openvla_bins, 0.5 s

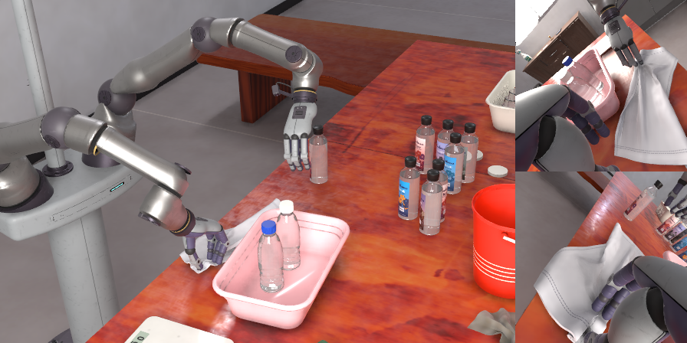R -127 216 1814, 11 88 46, 64 -42 65, 26, tips 17 30 136, 25 74 138, 6 72 137, -13 67 134. L 107 -28 1942, 14 89 44, 31 -46 83, 37, tips 17 -25 137, 25 -78 138, 6 -78 138, -14 -78 134. Camera 1096, -6 -87 -49

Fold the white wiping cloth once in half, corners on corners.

127 129 127 127 128 128 62 128 128 128 128 128 128 128 127 127 128 127 128 128 129 128 128 128 128 89 128 128 128 128 128 128 128 128 128 128 128 128
